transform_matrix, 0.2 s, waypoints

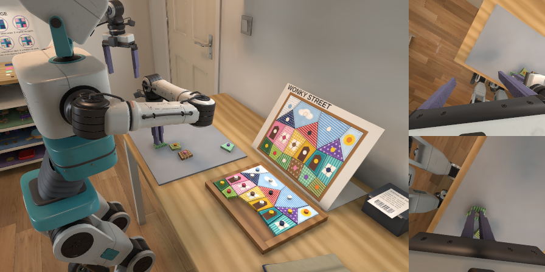R 349 29 812, 0 0 -100, 96 28 0, 12. L 332 280 1045, 0 0 -100, 50 -87 0, 128. Base. Camera -94 -908 1451, 50 69 -52, 81 -59 0
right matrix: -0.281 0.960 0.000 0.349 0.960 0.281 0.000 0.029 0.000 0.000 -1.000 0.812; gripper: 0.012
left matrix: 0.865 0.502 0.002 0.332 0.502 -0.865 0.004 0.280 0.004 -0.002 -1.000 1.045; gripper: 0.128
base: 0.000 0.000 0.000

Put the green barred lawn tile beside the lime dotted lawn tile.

right matrix: -0.281 0.960 0.000 0.349 0.960 0.281 0.000 0.029 0.000 0.000 -1.000 0.819; gripper: 0.000
